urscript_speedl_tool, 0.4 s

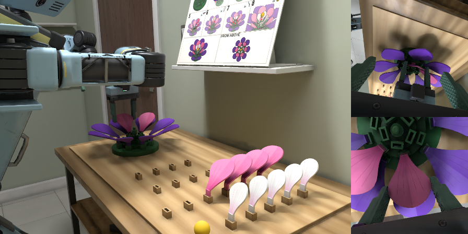R -205 238 1157, -2 100 3, -84 0 -54, 68. L -316 125 1241, 25 90 -36, 80 2 60, 110. Base. Camera 351, -1 21 98, 100 4 0

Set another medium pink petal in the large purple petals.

speedl(in_tool([0.000, 0.001, -0.001, 0.00, 0.00, 0.02]), a=5) # right
rq_move(71) # right
speedl(in_tool([0.000, 0.000, 0.000, 0.00, 0.00, 0.00]), a=5) # left
rq_move(0) # left
set_base([0.000, 0.000, 0.000])
